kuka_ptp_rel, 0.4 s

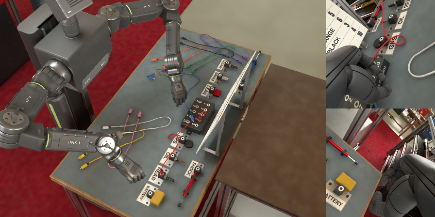R joints -36 118 18 121 59 -38 70, 491 -314 197, 0 0 -100, 100 0 0, 5, tips 15 26 91, 15 52 92, 5 37 62, -8 34 56, -18 32 50. L joints 73 63 -102 123 51 -37 33, 428 156 77, -4 -4 -100, -74 67 0, 3, tips 13 -28 103, 13 -51 104, 5 -37 61, -8 -34 55, -18 -33 49. Torso joints 704. Base. Camera 908 -805 1381, -31 54 -78, 88 46 -3

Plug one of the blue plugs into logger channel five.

R: PTP_REL {A1 0.77, A2 0.08, A3 -0.20, A4 0.06, A5 0.89, A6 -0.13, A7 -0.62}
R: GRIP(5.0)
L: PTP_REL {A1 -0.60, A2 0.03, A3 2.44, A4 0.31, A5 -4.87, A6 -3.35, A7 19.66}
L: GRIP(8.5)
SET_torso({t1 -3.5})
